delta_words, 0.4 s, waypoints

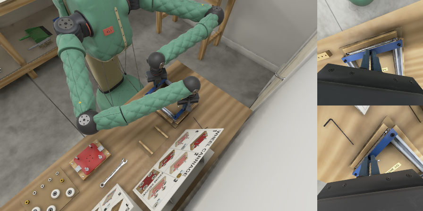R 163 905 506, 0 100 0, -99 0 -16, 7. L 1 905 655, 0 100 0, 96 0 26, 7. Base. Camera 974, 1 87 49, 100 -2 0

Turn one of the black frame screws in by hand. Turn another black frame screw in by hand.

R down 1 tipaway 0 open 15 L away 1 tipaway 0 open 15 B500500500
